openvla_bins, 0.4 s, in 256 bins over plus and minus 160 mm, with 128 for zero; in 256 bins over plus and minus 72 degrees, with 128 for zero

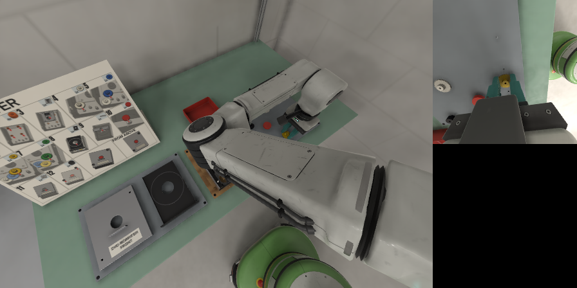R 281 -45 607, 0 44 90, 56 75 -37, 24. Base. Head -34 64. Camera 542, 0 -44 -90

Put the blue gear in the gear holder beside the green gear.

129 125 122 128 128 128 64 128 128 128 128 128
